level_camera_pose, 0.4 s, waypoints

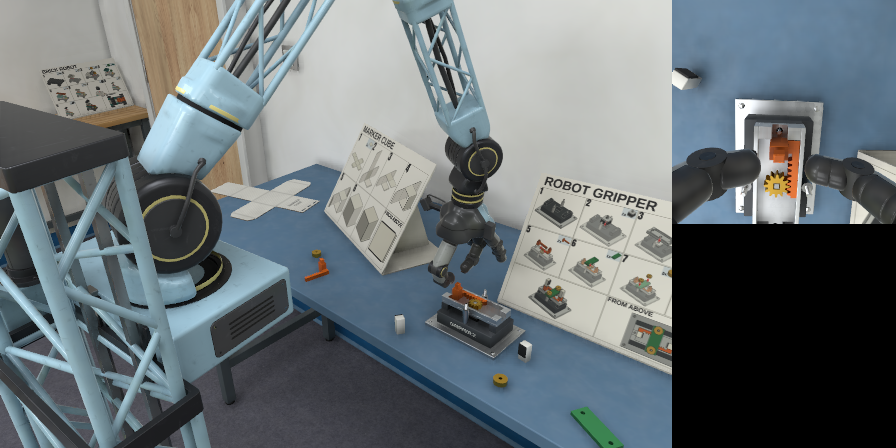R 214 608 958, -5 99 9, 74 -3 68, 32, tips 0 -30 158, 30 116 164, 0 26 160, -30 116 164. Base. Camera 717, -3 44 90, 100 6 0
R553652490495599509574497568032t500500500i500500500m500500500r500500500 B500500500

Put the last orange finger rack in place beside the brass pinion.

R533653505499600508597499526033t500501500i500508493m500501500r500508493
